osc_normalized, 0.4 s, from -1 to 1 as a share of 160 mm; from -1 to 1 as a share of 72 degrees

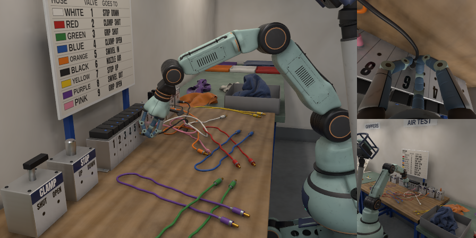R 617 161 51, 41 -1 -91, 1 100 0, 9, tips 0 -17 148, 13 -1 146, 6 6 141. Base. Camera 179 1203 461, 28 -91 -30, -96 -29 -1

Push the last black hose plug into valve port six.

[-0.085, 0.003, 0.002, 0.003, 0.000, 0.000, 1.00, 0.000, 0.008, -0.004, -0.008, -0.004, -0.004, 0.008, -0.003, -0.004, 0.004, 0.000, 0.000]
